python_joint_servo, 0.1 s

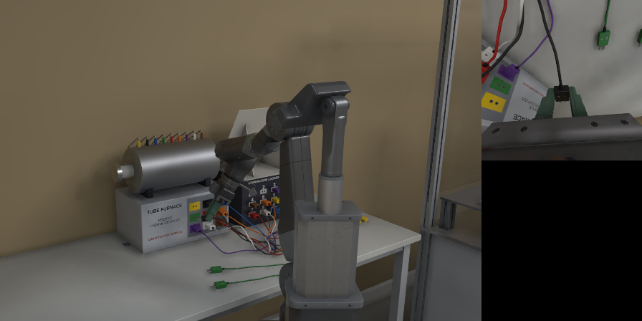R joints -31 20 87 31 64 -80, 437 280 151, -7 50 -86, -99 -14 -1, 24. Torso joints 330. Base. Camera -1228 219 781, 97 -3 -25, -2 -100 1
arm.servo_j([-0.535, 0.355, 1.515, 0.544, 1.111, -1.389])
arm.gripper.move(0.024)
torso.move(0.330)
base.move(0.000, 0.000, 0.000)

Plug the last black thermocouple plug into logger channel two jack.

arm.servo_j([-0.428, 0.321, 1.481, 0.522, 1.150, -1.312])
arm.gripper.move(0.000)
base.move(0.000, 0.000, 0.001)
